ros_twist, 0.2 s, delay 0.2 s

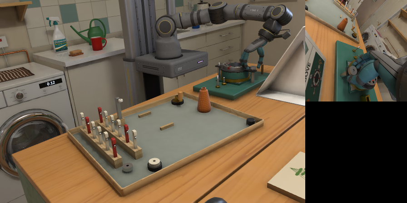R 534 9 956, 0 0 -100, -65 -76 0, 34, tips 12 16 104, 18 62 106, 3 62 105. Base. Camera 1100 -999 1264, -72 59 -36, 66 74 -9

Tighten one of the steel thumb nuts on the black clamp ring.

twist: {linear: {x: 0.003, y: 0.000, z: 0.008}, angular: {x: 0.01, y: 0.00, z: 2.01}}
gripper: {position: 0.034}
thumb: {thumb_x: 0.000, thumb_y: 0.000, thumb_z: 0.000}
index: {index_x: 0.000, index_y: 0.000, index_z: 0.000}
middle: {middle_x: 0.000, middle_y: 0.000, middle_z: 0.000}
cmd_vel: {linear: {x: 0.000, y: 0.000}, angular: {z: 0.00}}
